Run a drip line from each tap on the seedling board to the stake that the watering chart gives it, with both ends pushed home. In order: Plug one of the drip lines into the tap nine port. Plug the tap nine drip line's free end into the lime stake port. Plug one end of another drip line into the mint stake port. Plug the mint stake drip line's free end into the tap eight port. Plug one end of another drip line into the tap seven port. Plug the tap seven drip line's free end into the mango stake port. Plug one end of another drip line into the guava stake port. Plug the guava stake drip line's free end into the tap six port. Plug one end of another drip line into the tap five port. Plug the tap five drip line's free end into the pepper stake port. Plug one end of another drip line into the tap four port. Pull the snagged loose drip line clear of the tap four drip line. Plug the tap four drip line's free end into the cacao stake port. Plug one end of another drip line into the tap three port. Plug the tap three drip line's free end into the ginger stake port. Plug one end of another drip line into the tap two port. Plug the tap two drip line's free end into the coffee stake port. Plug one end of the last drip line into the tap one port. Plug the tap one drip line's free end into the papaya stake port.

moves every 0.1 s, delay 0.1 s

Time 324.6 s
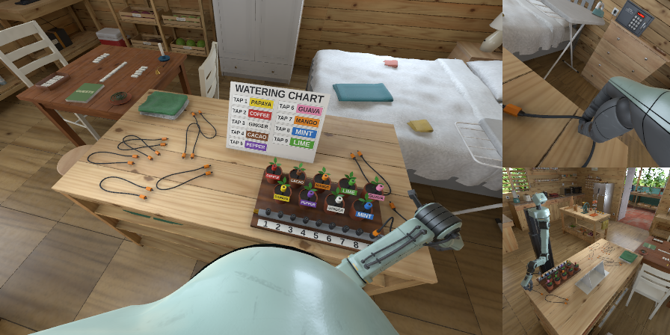C553 R644676306501599511600500491000t519548649i523561650m508554576r487552568e542656264

R506502492499506500500
R506501494499505500500
R505501495500503500500
R503501496500502500500
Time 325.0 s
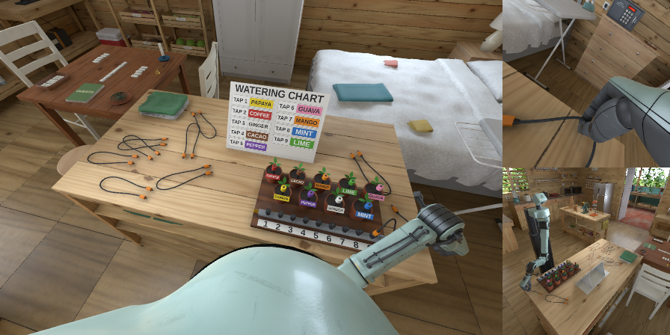C553 R647677303502599511599500483000t519548649i523561650m508554576r487552568e544655264

R502501497500502500500
hold
hold
hold
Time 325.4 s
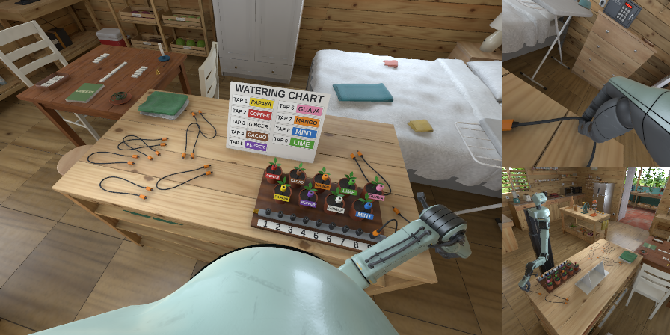C553 R648677301502599511598500480000t519548649i523561650m508554576r487552568e544655264

Rt502508497i501493497m500499501r500499501
Rt501494500i499508501m500499506r500498505
Rt500478500i497525501m500500507r500499507
Rt500474500i496531501m500498510r500497509
Ri497526499m500499509r500498508
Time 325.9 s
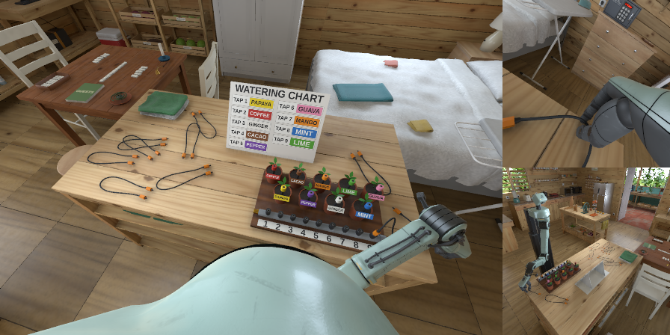C553 R648677301502599511598500480010t519535649i521574652m508554582r487550574e544655264

Ri499512499m500498505
Ri500504499m500501502r500500502
hold
hold
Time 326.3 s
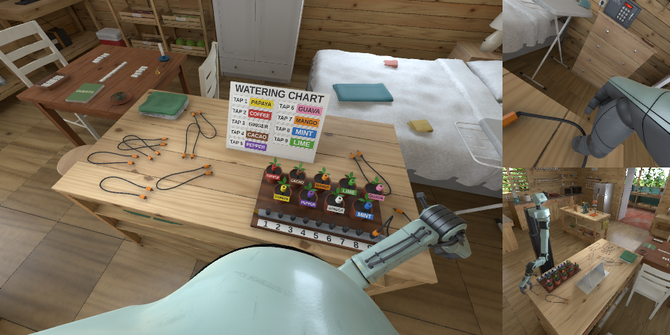C553 R648677301502599511598500480033t519519649i520592650m508552589r487548580e544655264

hold
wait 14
Rt500499500i500502500
Rt500493501i499510501
Rt500481501i499521501
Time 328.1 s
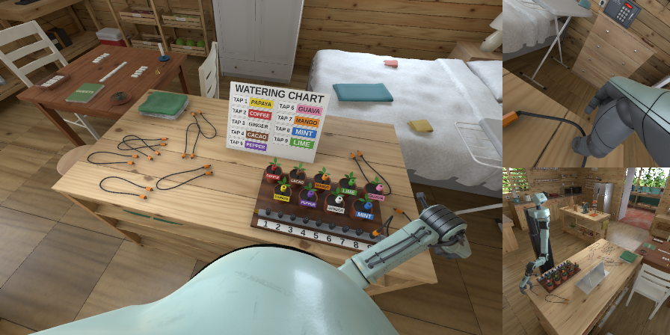C553 R648677301502599511598500480035t519519649i520594650m508553589r487548580e544655264

Rt500474500i500526499
Rt500476498i501521497
hold
hold
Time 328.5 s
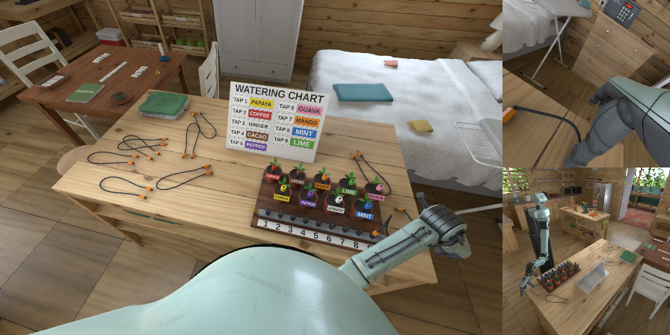C553 R648677301502599511598500480078t519490648i519623649m508553589r487548580e544655264

hold
hold
hold
hold
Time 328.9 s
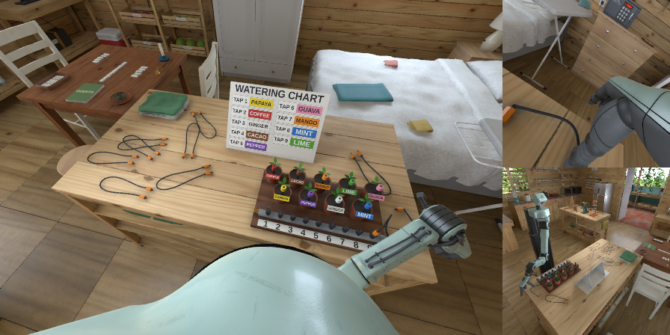C553 R648677301502599511598500480081t519487648i520623649m508553589r487548580e544655264

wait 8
R500498500500499500500t501507501i500496501
R500496501500497500500t501511501i500493501
R501494503501495499500t500512500i500491500
R501492504501494499500t500511500i500494499
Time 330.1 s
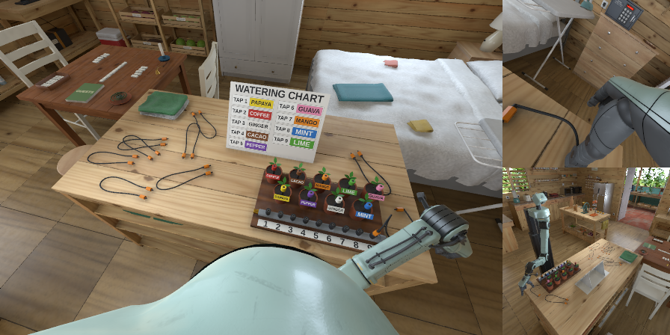C553 R648676302502599511599500483068t520496649i520614652m508553589r487548580e544655264

R501490504501492500500t500510500i500496498
R501489505501490500500t500510499i500495499
R501490506501489499500t500510495i500493500
R500491507501490499500t501511487i500490495
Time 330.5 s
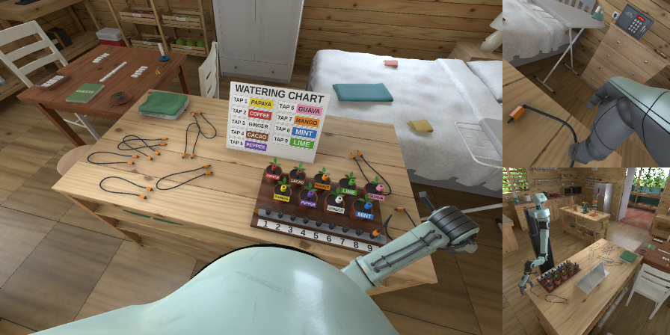C553 R649672304501599512600499497051t520510648i520607650m508553589r487548580e546654263

R499494508501490500500t502511482i500489490
R499496509501489500500t501508486i501490485
R498497510501490500500t501507493i502492486
R498498511500490501500t500507498i502492491
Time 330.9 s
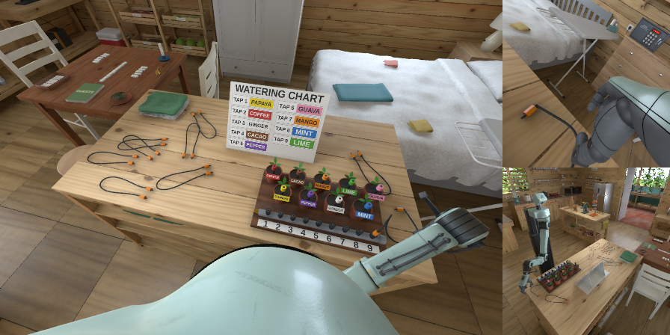C553 R648669308500599514599499513030t522523630i521592637m508553589r487548580e548653263

R497499511500489501500i502491496
R497499511500489500500t500506499i501491499
R498499511501490500500t501505500i501495500
R498499511501490500500t501499499i501496499
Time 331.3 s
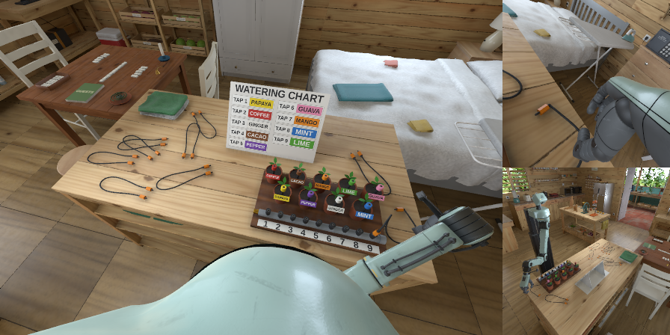C553 R647669313497599513596499529017t522530629i523581630m508553589r487548580e549652263

R498499511501490500500t501504497i502490496m500500498r500500497
R498500511501490500500t500498500i500499500m499500500r499500500
R497500511501490500500t500502501r500500501
R496500511501490500500
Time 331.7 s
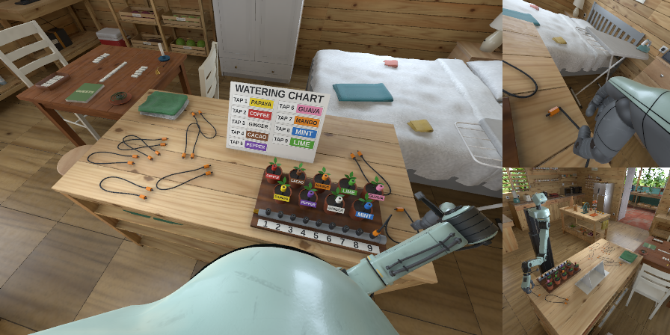C553 R646669318495599513590499544013t523532628i524576629m508553589r486548579e551651264

R497500511501489500500m500500501
R498501510501489500500
R498503510501490500500
R497505509501490501500
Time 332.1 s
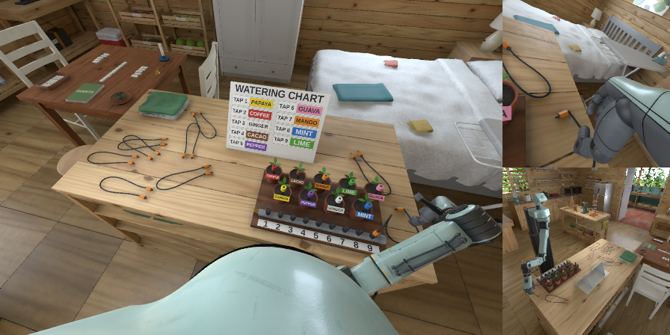C553 R645669323493599513582499558013t523533629i523579630m508553590r487548580e553650264

R497506509501490501500
R497507509501490501500
R497508509502490502500
R498508508502490502500
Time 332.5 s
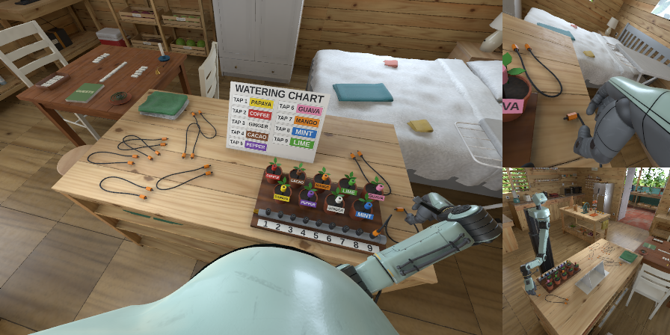C553 R643672328489599513571499570013t523533629i523579630m508553590r487548580e555648265

R498507508502490502500
R497507509502490501500
R497507508502492501500
R498505507502493501500
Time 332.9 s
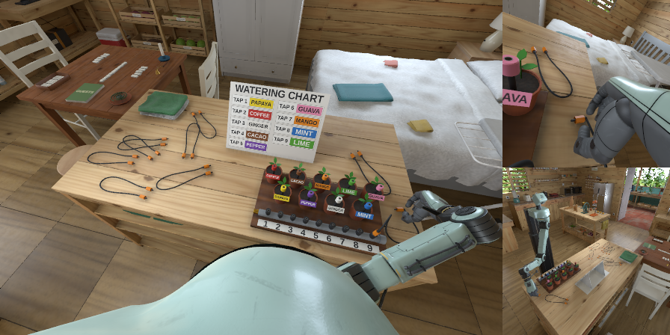C553 R642676331484598513560499580013t523533629i523579630m508553590r487548580e559646266

R499503505502495501500
R500502503501497501500
R500502502
R499501501500499500500
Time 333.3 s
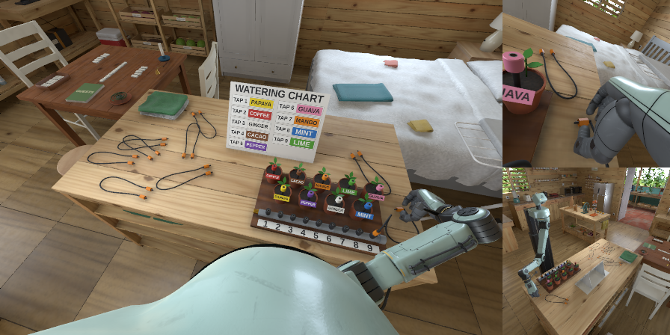C553 R642677334482597514554498584013t523533629i523579630m508553590r487548580e561644266

hold
R500499500
hold
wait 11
R500500500500499500500
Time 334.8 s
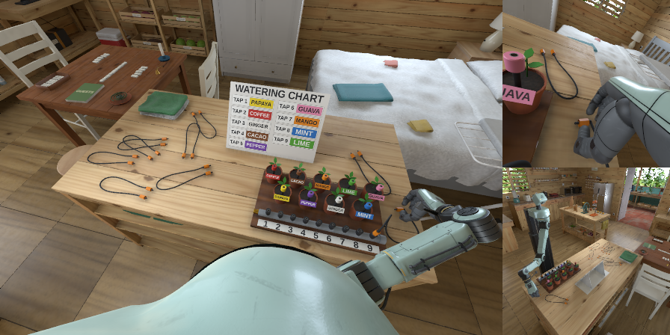C553 R642677334482597514554498584013t523533629i523579630m508553590r487548580e561644267

R501500500500497500500
R501500501500495500500
R501501501500493500500
R501501501500491500500
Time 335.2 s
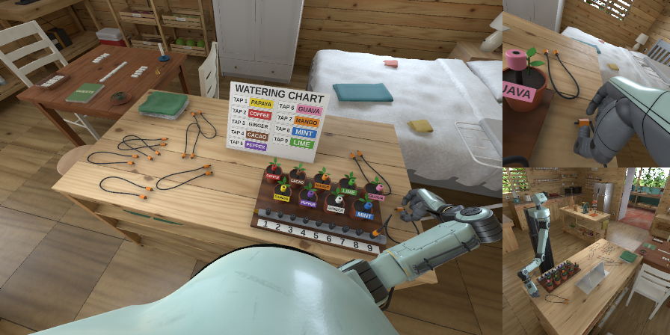C553 R642677334481597513549498587013t523533629i523579630m508553590r487548580e562642267

R501501502500490500500
R501501502500490500500
R501502502500490500500
R501501502500490500500
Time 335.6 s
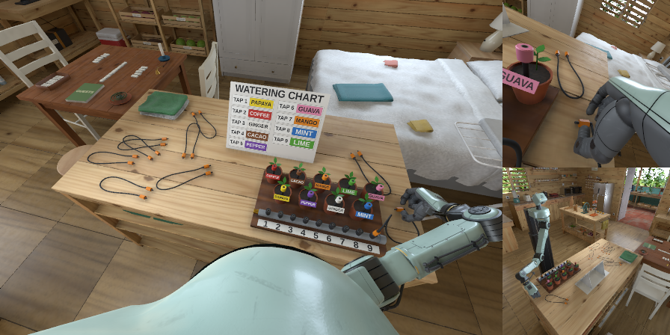C553 R642678335479597510535498594013t523533629i523579630m508553590r487548580e567638268

R501501502500489500500
R501501502500489500500
R501501502500490500500
R501501502500490500500
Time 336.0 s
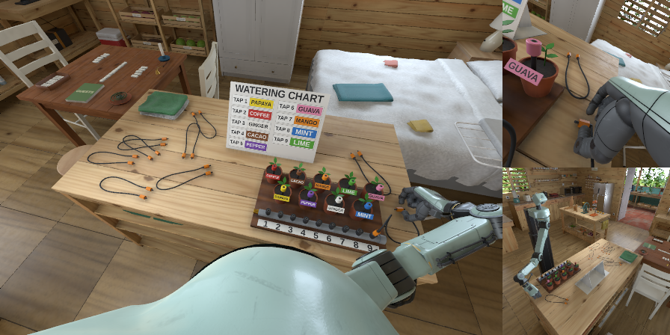C553 R642679336478597506519498598013t523533629i523579630m508553590r487548580e572632270

R501502502500490500500
R501505501500492500500
R501508501500494500500
R500508501
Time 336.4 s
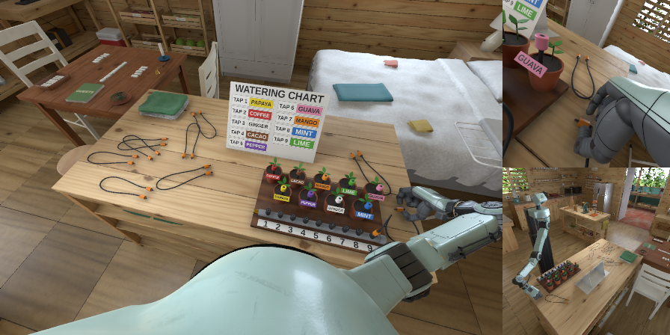C553 R643681336477597503505498600013t523533629i523579630m508553590r487548580e578625272

R500505501
R500503500500500500500
hold
hold
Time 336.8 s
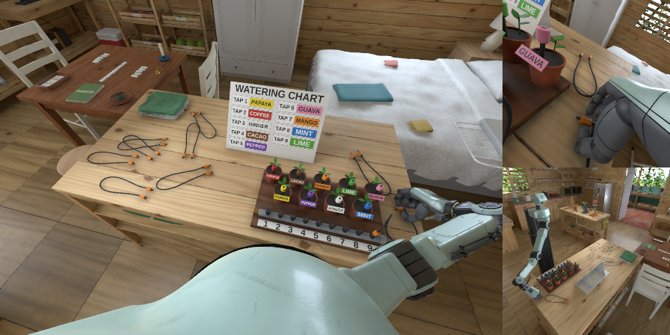C553 R643683336477597503504498600013t523533629i523579630m508553590r487548580e579622273

hold
R499500500
R498501501
hold
R499501501
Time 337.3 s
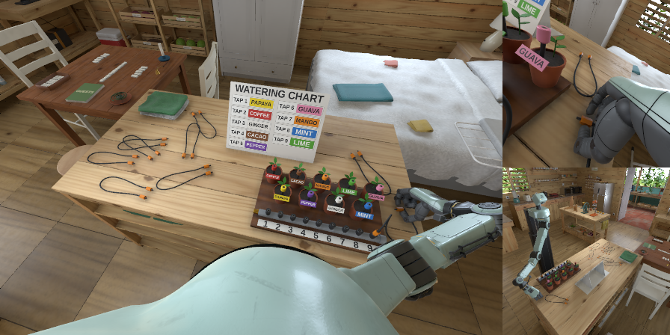C553 R643683337477597503504498600013t523533629i523579630m508553590r487548580e579623273

R500502500
hold
R500501500
hold
Rt499500500
R500502500
hold
Rt499499501
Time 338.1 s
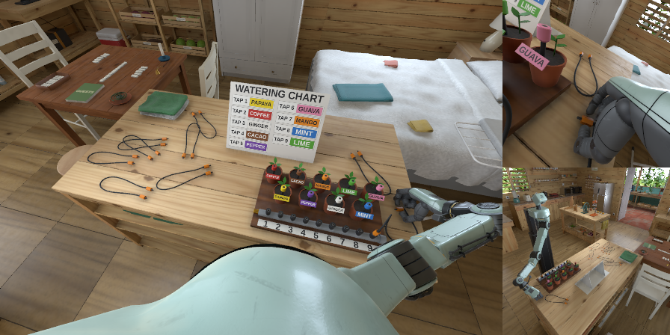C553 R643684337477597502504498600013t523534628i523579630m508553590r487548580e579623273

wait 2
Rt499503500i500497500
R500501500501499500500t499505500i500495500
hold
R500501500500500500500i501495500
Ri501495500
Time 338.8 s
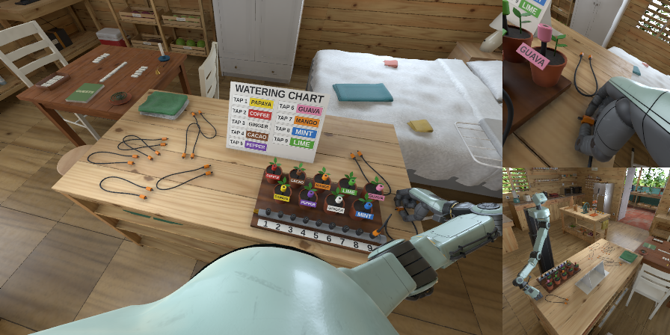C553 R643684337477597503503498600007t522538628i524575630m508553590r487548580e579623273

Ri501495500
Rt500502500i500495500
Rt500499500i500499499r500500499
Rt500503499i500496498m500500498r500500498
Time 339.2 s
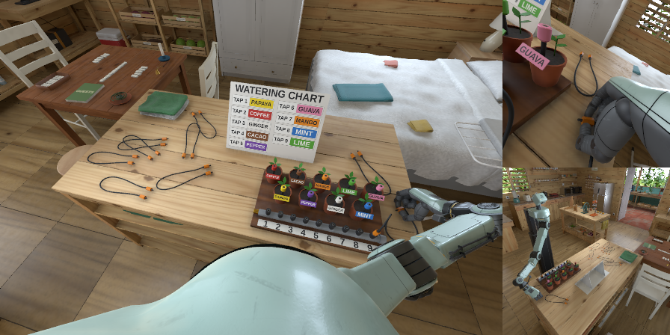C553 R643684337478597503503498600004t522539628i524570631m508553590r487548580e579623273

Rt501505498i501494497m500500496r500500496
Rt501506498
Ri501494498m500500496r500500496
Rt500503499i500497499m500500496r500500497
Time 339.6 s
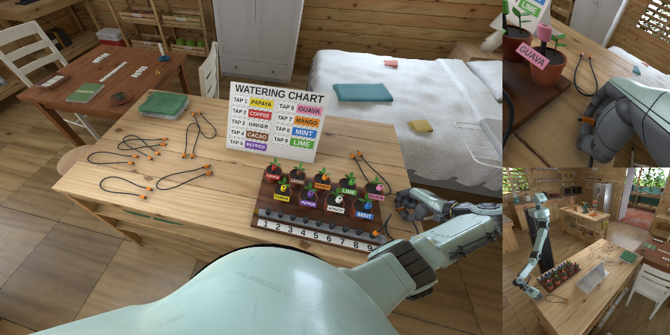C553 R643684337477597503503498600003t522539628i524569630m508553586r487548576e579623273

R500501501r500500497
Ri501496498m500500496r500501497
hold
hold
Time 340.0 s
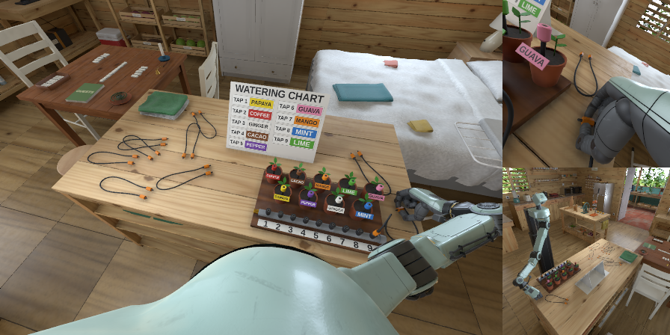C553 R643684337477597503503498600003t522539628i524569630m508553581r487549572e579622273

hold
R500500500m500500502r500500501
R500497500r500500502
R500494500t500504499m500500503
R500492500i500497499
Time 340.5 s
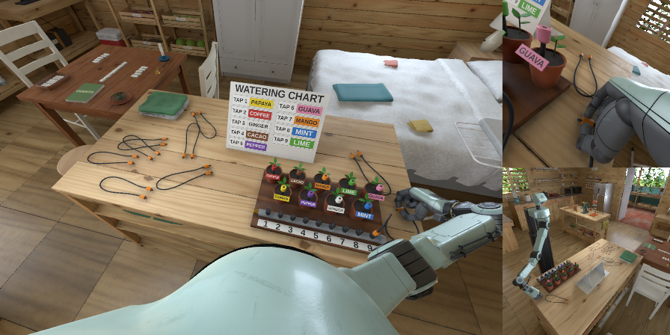C553 R643683337477597503503498600002t522539628i525568630m508553582r487549573e579623273

R499490500t500504499i500496499m501500500
R499489500t501505499m500500497r500501498
R499493500i501495498m500500496r500501497
Rt501505499
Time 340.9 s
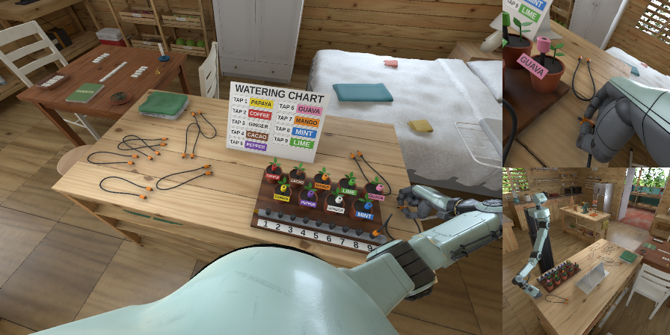C553 R643679337478597503503498600000t522541628i525567630m508553581r487550572e578623273

Rt500505498m500500497r500501497
Ri501495498m500501497r500501497
hold
hold
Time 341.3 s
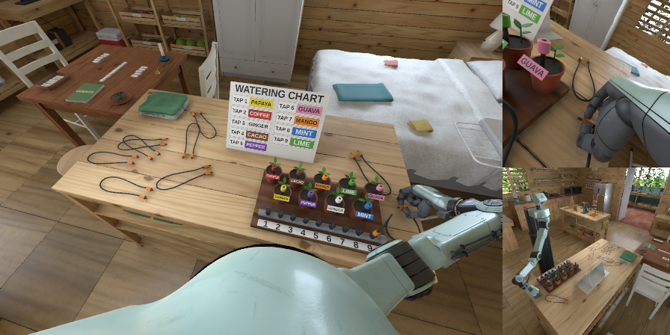C553 R642679337477597503503498600000t522541628i525567631m508553577r487551568e578623273

hold
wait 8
R500498500501500498500
R499497500501500497500
R499497500502499495500
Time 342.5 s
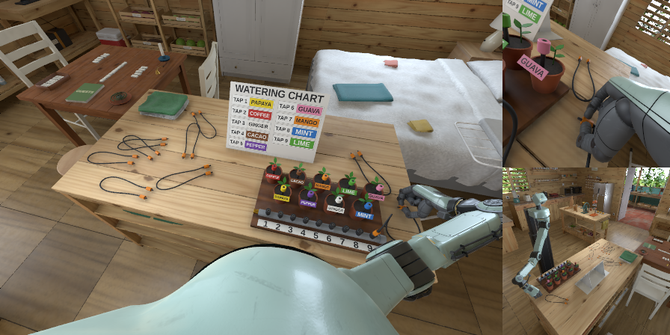C553 R643678337479598503503497600000t522541628i525567631m508554576r487551568e578624272

R499495501502499494500
R498492500502499492500
R497489499503499490500
R498487500503498490500t501506498i501494497m500500499
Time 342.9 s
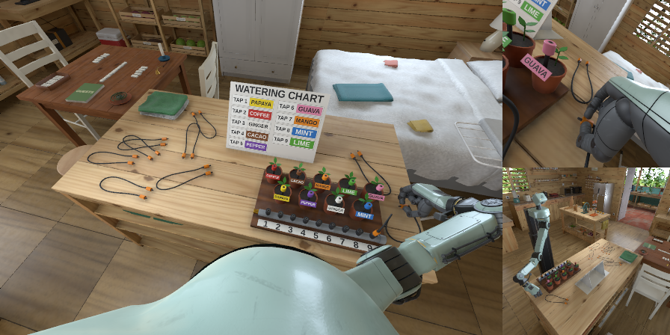C553 R642676337488599506502494600000t522541628i525567631m508554576r487551568e573630271

R499484500503498490500t501507497i501493496
R498483501503498490500t501506498i501494497
R497482501502497490500
R497480502502497490500t501507497i501493496
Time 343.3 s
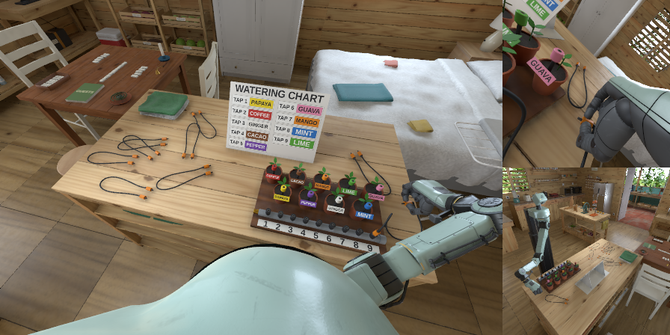C553 R642669337504599510498490599000t522541629i525567631m508554576r487551568e568637269

R496480502502497490500t501505497i501495497
R494480502502497490500t501506497i501494497
R492480502502497490500t501505497i501495497
R490481503502497490500t500507497i501494496
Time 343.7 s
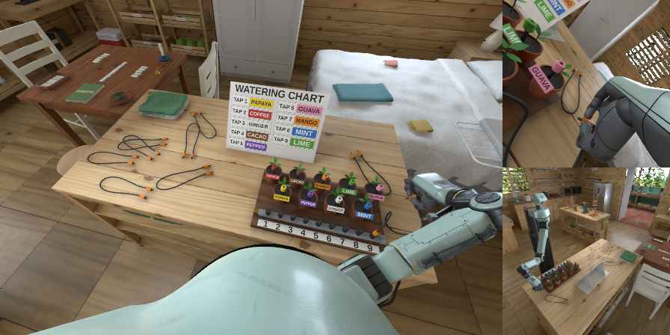C553 R641660338520597514491488599000t523541629i525567631m508554575r487551568e564641269

R490481504502497490500t501508497i502493496
R489480504502496490500t501509496i502492495
R488479504502496490500t501508497i501493496
R487478504502497490500t500506497i500494497r500500499
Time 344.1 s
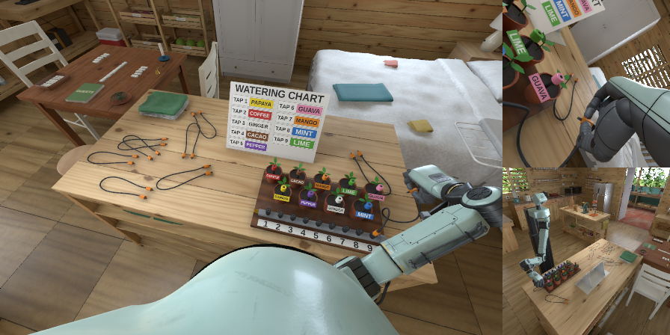C553 R637650340534592518484486598000t523541629i525567631m508554575r487551568e559644269

R487477505501496490500t501507496i501492496
R486478505501496491500t501505497i501495497
R485480505502496491500t501505498
R482483505501495490500t500506498i501494497
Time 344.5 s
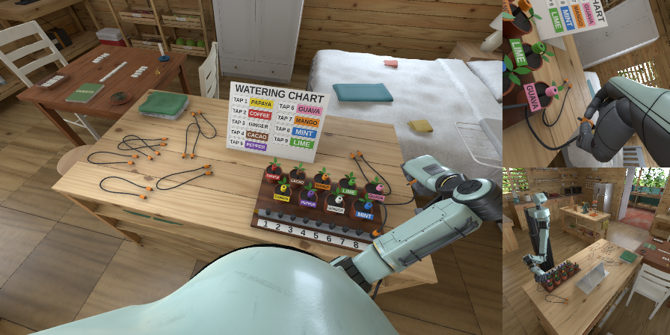C553 R632640342547585523477487596000t523541629i525567631m508554575r487551567e556647270

R478486507501495491500
R475490507501495492500t500505498i501495498
R474493507500495493500t501507497i501494497
R474495506500495494500t501506497
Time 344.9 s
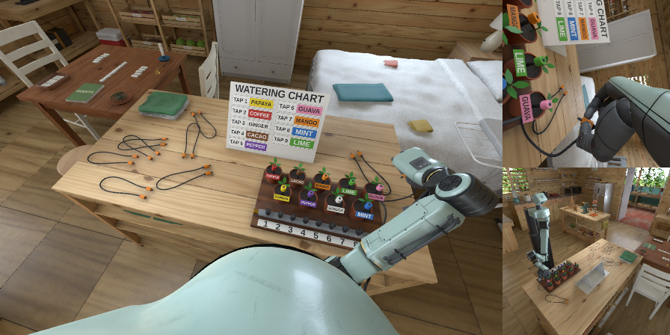C553 R622633345557577528468489594000t522541629i525567631m508554575r487551567e550650270

R474495505500494494500t501505498i501495497
R473496506500494494500
R474497507500495494500
R477498506500495495500
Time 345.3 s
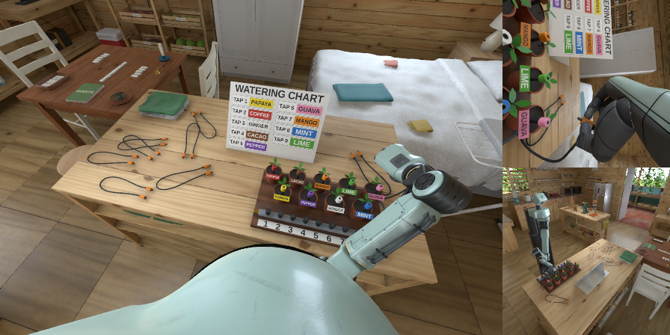C553 R611631348562571533459493591000t523541629i525567631m508554575r487551567e543653271

R481497505500496496500
R486498503500497498500
R491498502500497499500
R495499501
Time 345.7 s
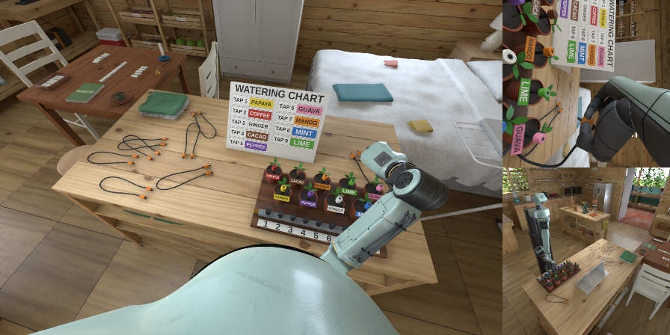C553 R602630350564567536454496589000t523541629i525567631m508554575r487551567e539656271

hold
hold
R501499500
hold
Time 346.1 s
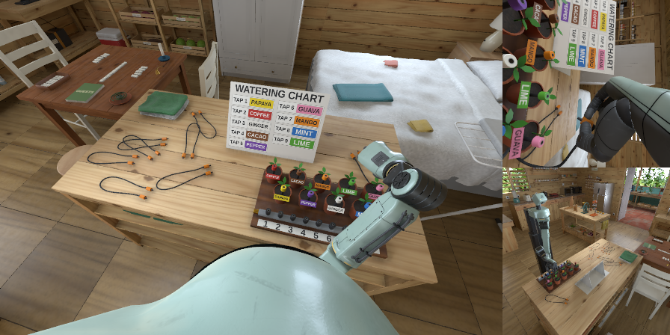C553 R601630351564567537452496588000t523541629i525567631m508554575r487551567e538656271

R500501501501500499500
R499502501501499497500
R497502500502498496500
R497503499503498496500
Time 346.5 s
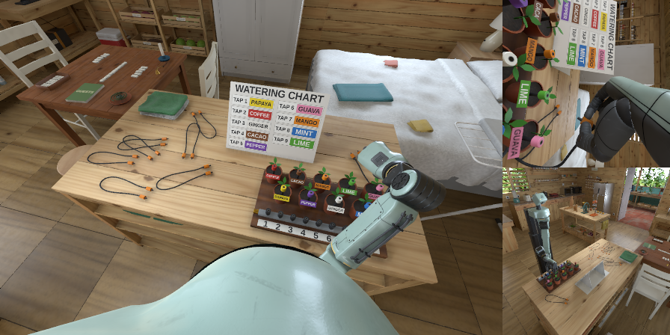C553 R601630351565566538452497588000t523541629i525567631m508554575r487551567e537656270

R497505499503497495500
R496505500504496493500
R495505501505497493500
R495505500505497493500
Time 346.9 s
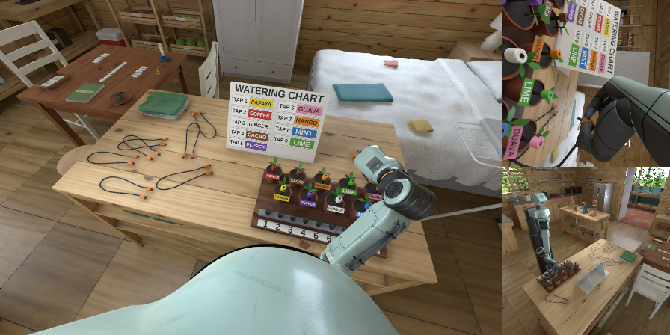C553 R599631351568558545447496585000t523541629i525567631m508554575r487551567e533659266

R495506500504497493500
R496507500504497493500
R495507501505497493500
R495507500505498493500
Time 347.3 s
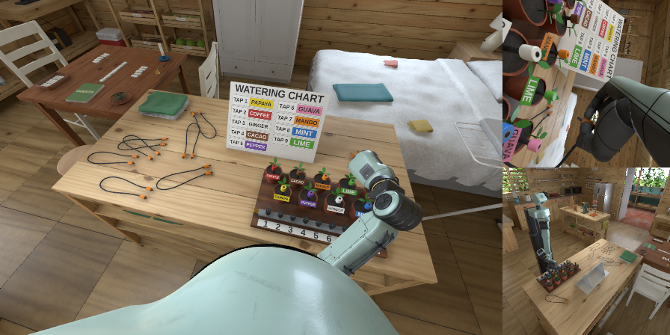C553 R598633351572548551443497582000t523541629i525567631m508554575r487551567e526662261

R495506500505498493500
R494506500505498493500
R494507500505499492500
R494507501505499492500
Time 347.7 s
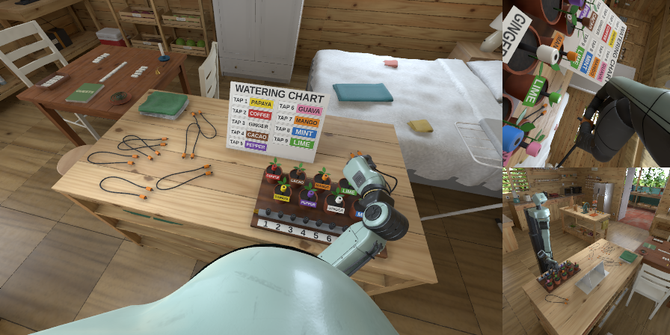C553 R595636352574536557440497580000t523541629i525567631m508554575r487551567e518665255

R494507501505499492500
R494508501504500493500
R493511500504500494500
R494513500503500495500
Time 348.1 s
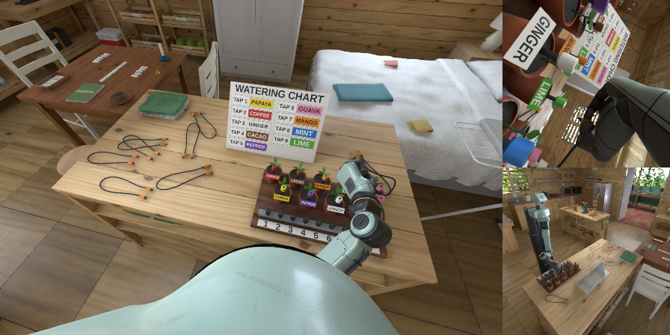C553 R593638352577523559439498580000t523541629i525567631m508554575r487551567e510667250

R496513500502500497500t500506497i501494497
R497511499t500505497i501495497
R498508499500500499500
R499506500
